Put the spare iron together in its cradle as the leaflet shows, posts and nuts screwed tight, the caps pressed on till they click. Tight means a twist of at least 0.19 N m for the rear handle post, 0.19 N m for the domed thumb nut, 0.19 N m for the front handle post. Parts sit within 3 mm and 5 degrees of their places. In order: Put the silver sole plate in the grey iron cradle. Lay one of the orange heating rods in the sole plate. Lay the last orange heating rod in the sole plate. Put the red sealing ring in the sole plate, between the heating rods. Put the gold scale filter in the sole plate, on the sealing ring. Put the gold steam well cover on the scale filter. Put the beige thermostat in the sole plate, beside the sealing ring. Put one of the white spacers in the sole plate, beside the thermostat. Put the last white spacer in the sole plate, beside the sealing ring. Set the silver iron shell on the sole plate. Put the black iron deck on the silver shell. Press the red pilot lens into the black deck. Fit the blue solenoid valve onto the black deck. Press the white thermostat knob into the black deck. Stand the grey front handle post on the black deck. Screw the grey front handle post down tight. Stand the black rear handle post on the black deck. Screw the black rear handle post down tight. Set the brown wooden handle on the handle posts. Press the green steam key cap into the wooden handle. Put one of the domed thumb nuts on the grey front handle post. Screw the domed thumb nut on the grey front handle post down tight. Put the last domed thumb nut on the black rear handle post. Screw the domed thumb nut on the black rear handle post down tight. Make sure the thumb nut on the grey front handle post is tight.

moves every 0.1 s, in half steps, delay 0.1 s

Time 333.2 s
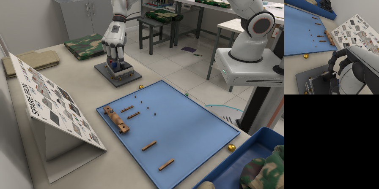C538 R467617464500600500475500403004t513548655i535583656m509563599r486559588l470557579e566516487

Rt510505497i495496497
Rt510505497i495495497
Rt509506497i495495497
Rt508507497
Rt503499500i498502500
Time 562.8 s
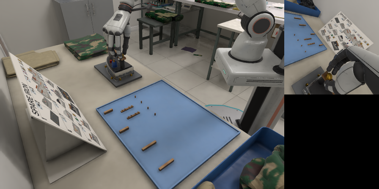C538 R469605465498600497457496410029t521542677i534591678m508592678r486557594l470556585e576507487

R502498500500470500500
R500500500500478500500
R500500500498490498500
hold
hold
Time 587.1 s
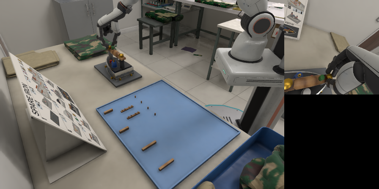C538 R450604490496600500400496503011t521549676i534581677m508583677r486561580l469559572e581502485

hold
Rt505530488
Rt497521491i498490497m500485494
Rt497522490m500485493
Rt497520492i499492497m500487494r499500500l500500501
Rt495502498i501507501m500502498r499499502l501500503
Rt493477503i502523503m501515500r500497508l502497506
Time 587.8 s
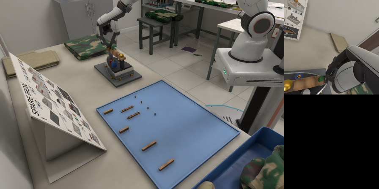C538 R450603490496600499400496503000t528557673i533575675m508582677r485561580l469559573e582502485

Rt493464504i502528503m501522501r500497512l501497506
Rt494461503i500528501m501526502r500498509
Rt498480500i499517500m500517501r500499506l500499502
Rt500495500l500500502
Rt501502500i500502500l501500502
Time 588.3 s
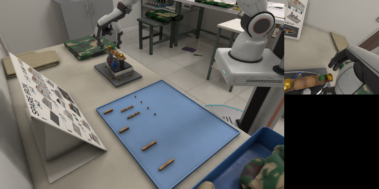C538 R450604490496600500400496503072t521519677i533612678m509612678r486557593l469556581e581502485

Rl501500502
Rl501500502
R502488502500502500500l500500503
R502464502
R506440502
R516428501
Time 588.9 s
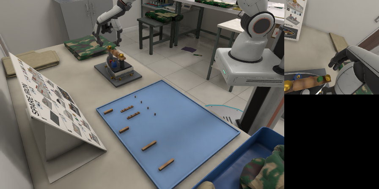C538 R450598490496600500400496504070t522521677i533612678m509612678r486557594l469556584e584501485

R530430499
R550444496
R560458497
R556466496
R540476498
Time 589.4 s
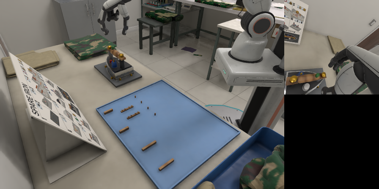C538 R462583490495600500400495504070t522521677i533612678m509612678r486557594l469556584e598493483

R520488499500500498500
R506498500
hold
hold
hold
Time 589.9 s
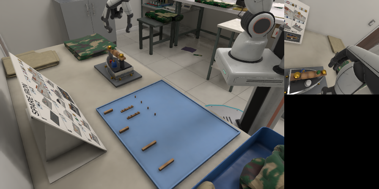C538 R465582489496600500400496504070t522521677i533612678m509612678r486557594l469556584e600492483

hold
hold
hold
hold
hold
